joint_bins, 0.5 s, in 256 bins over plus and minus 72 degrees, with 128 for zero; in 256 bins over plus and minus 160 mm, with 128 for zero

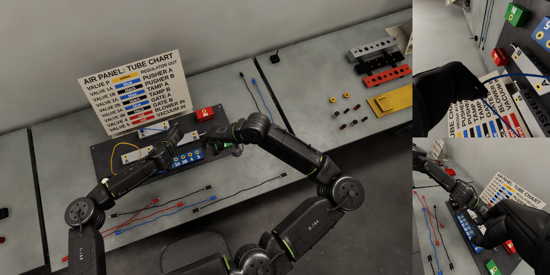R joints 98 78 -84 117 117 -61 10, 433 -218 378, -25 35 -90, 81 58 0, 14, tips 13 21 104, 13 58 105, 5 37 62, -8 34 55, -18 33 50. L joints 72 7 -89 80 26 -49 2, 613 -118 202, 68 18 -71, -26 97 0, 0, tips 10 -37 105, 15 -42 105, 5 -38 52, -9 -35 47, -18 -35 43. Torso joints 848. Base. Camera 186 -123 1220, 33 -11 -94, -34 -94 -1

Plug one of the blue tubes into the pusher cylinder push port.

128 129 128 129 128 128 128 44 128 128 128 128 128 128 128 128 128 128 128 128 128 128 128 133 135 129 157 127 108 138 0 128 128 128 128 128 128 128 128 128 128 127 127 128 127 128 128 128 128 128
